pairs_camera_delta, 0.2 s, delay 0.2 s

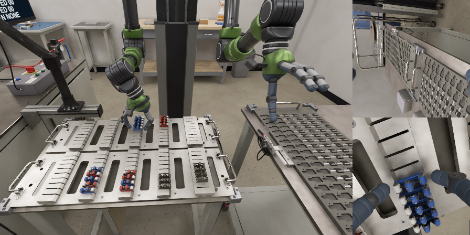R -164 34 719, -17 78 60, -97 -24 4, 69, tips 0 -34 145, 12 31 147, -12 74 147. L 268 -33 395, 5 91 -42, -5 42 91, 126, tips 0 75 145, 12 -74 147, -12 -74 147. Base. Camera 512, 2 -80 -61

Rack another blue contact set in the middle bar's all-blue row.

R: position x=-1 y=-25 z=-24 rotation rx=-1.0 ry=-4.2 rz=-1.3 grip=+1 thumb thumb_x=+0 thumb_y=+0 thumb_z=+0 index index_x=+0 index_y=+0 index_z=+0 middle middle_x=+0 middle_y=+0 middle_z=+0 | L: position x=+0 y=+0 z=+0 index index_x=+0 index_y=+0 index_z=+0 middle middle_x=+0 middle_y=+0 middle_z=+0 | base forward=+0 left=+0 turn_left=+0.0
